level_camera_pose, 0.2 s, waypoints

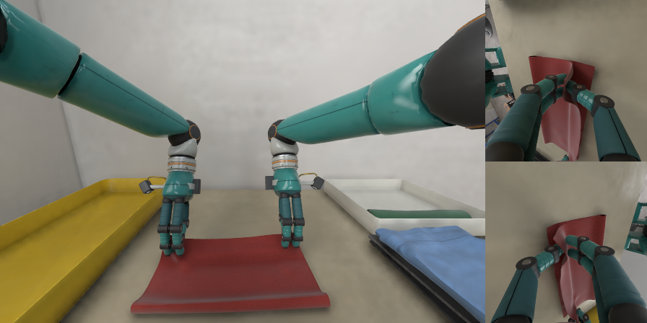R 98 247 313, 0 89 -46, 0 -46 -89, 0, tips 0 -9 147, 12 7 147, -12 9 148. L -133 247 290, 0 89 -46, 0 46 89, 0, tips 0 7 147, 12 -4 148, -12 -6 148. Base. Head 0 14. Camera 287, 0 25 97, 100 0 0
R525562328500589454500454411000t500500500i500500500m500500500 L467562323500589454500546589000t500500500i500500500m500500500 B500500500 E500500

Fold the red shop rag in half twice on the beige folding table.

Rt500514494i500489495m500487494 Lt500486493i500512495m500513494
